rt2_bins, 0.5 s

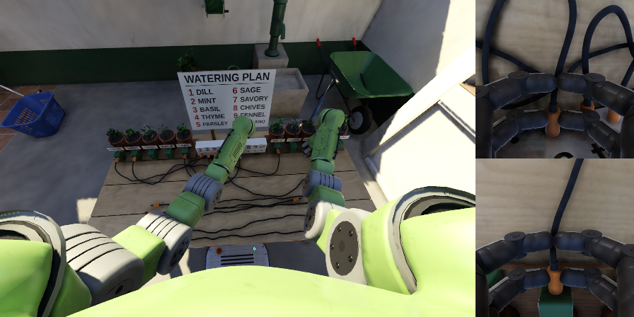R 552 -428 43, -3 -5 -100, 2 100 -5, 0, tips 19 -8 131, 18 7 130, -18 11 130, -18 -11 130. L 549 20 41, -1 31 -95, -1 95 31, 0, tips 19 8 131, 18 -6 131, -18 -12 129, -18 10 129. Base. Camera 105 -7 762, 52 -3 -85, -6 -100 0

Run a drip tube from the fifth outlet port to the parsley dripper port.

0 128 128 128 128 128 128 211 128 103 141 128 162 149 128 157 146 128 99 146 128 128 128 128 128 128 210 127 154 141 128 93 149 128 101 146 128 157 147 128 128 128
